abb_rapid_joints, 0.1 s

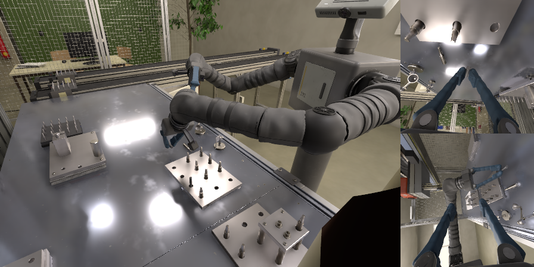R joints 53 35 -32 96 -91 74 18, 589 -50 215, 15 96 -22, 13 -24 -96, 63. L joints 91 30 -92 73 -92 66 130, 697 62 52, 23 -52 -82, 93 36 4, 9. Camera 677 728 484, -13 -85 -51, -99 15 0
T_ROB_R: MoveAbsJ [53.1,35.0,-31.9,96.3,-91.2,74.0,18.1], vmax, fine, tool0;
T_ROB_R: g_MoveTo 62.6;
T_ROB_L: MoveAbsJ [90.6,29.5,-92.5,72.5,-91.8,66.5,130.2], vmax, fine, tool0;
T_ROB_L: g_MoveTo 8.8;

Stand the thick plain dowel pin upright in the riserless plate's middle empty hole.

T_ROB_L: MoveAbsJ [94.4,29.1,-96.3,72.3,-93.9,72.2,120.8], vmax, fine, tool0;
T_ROB_L: g_MoveTo 0.0;
